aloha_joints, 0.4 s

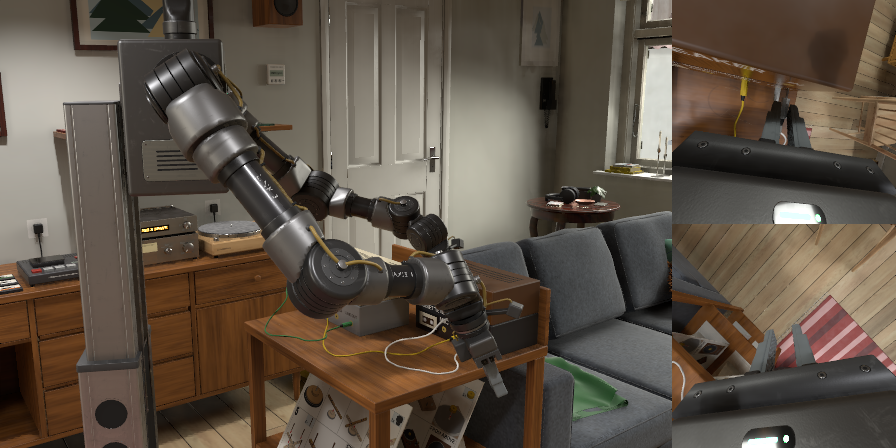R joints 32 24 -37 72 -44 -57 82, 611 -271 100, 40 -5 -92, -12 -99 0, 24. L joints 42 6 -45 55 -32 -56 98, 676 100 125, 45 -4 -89, 39 -89 24, 11. Torso joints 936. Base. Camera 149 -1379 645, 14 97 -20, 99 -15 -1
[0.740, 0.105, -0.793, 0.959, -0.552, -0.976, 1.716, 0.10, 0.552, 0.422, -0.649, 1.257, -0.771, -1.003, 1.433, 0.22, 0.936, 0.000, 0.000, 0.000]

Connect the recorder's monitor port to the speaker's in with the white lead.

[0.778, 0.088, -0.789, 0.865, -0.537, -0.926, 1.678, 0.00, 0.554, 0.421, -0.650, 1.251, -0.769, -1.001, 1.431, 0.22, 0.936, 0.000, 0.000, 0.000]
